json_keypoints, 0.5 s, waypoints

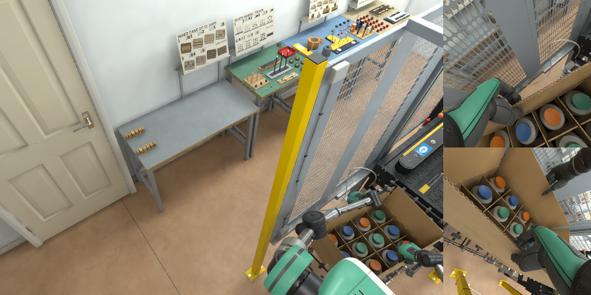R 560 -127 319, 17 -27 -95, 33 92 -20, 0, tips 16 41 123, 23 55 124, 6 54 124, -10 43 56, -22 42 51. L 661 169 318, 8 -27 -96, -34 -91 23, 0, tips 15 -39 123, 22 -52 124, 5 -53 124, -10 -46 59, -22 -42 51. Base. Camera -405 129 1765, 45 44 -78, 70 -71 1
{"right": {"points": [538.8, -94.8, 432.4, 556.5, -136.5, 320.9, 563.1, -118.1, 316.8], "thumb": [15.5, 41.1, 123.2], "index": [23.4, 54.5, 124.3], "middle": [6.3, 54.0, 124.0], "ring": [-10.2, 42.9, 55.7], "little": [-21.9, 41.9, 50.7]}, "left": {"points": [651.2, 201.5, 433.3, 657.9, 159.5, 320.6, 664.7, 177.8, 316.0], "thumb": [14.8, -39.3, 123.1], "index": [22.1, -52.2, 123.6], "middle": [5.0, -52.7, 123.6], "ring": [-10.2, -45.8, 59.3], "little": [-21.7, -42.0, 50.8]}, "base": [0.0, 0.0, 0.000]}

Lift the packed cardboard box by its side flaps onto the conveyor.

{"right": {"points": [557.4, -92.9, 431.1, 581.7, -131.6, 319.7, 585.3, -112.4, 315.5], "thumb": [16.3, 74.1, 104.9], "index": [20.2, 39.5, 117.3], "middle": [4.3, 34.8, 111.2], "ring": [-10.7, 42.5, 55.9], "little": [-21.2, 41.0, 51.4]}, "left": {"points": [619.8, 217.4, 430.9, 633.6, 177.8, 318.0, 637.2, 197.0, 313.5], "thumb": [22.0, -77.1, 100.1], "index": [20.3, -40.9, 118.3], "middle": [5.0, -38.7, 115.4], "ring": [-10.1, -44.7, 58.4], "little": [-21.5, -42.1, 50.7]}, "base": [-0.1, 0.0, 0.000]}
